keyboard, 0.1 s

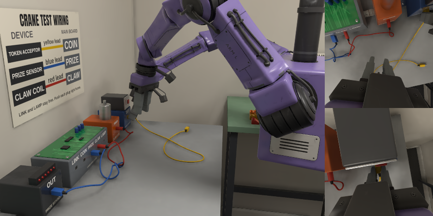R -121 382 1196, -41 91 8, 20 1 98, 15. L -70 285 973, -14 98 10, 59 0 81, 26. Base. Camera 433, 0 28 96, 100 0 0

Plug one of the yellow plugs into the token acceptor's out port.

R> x15
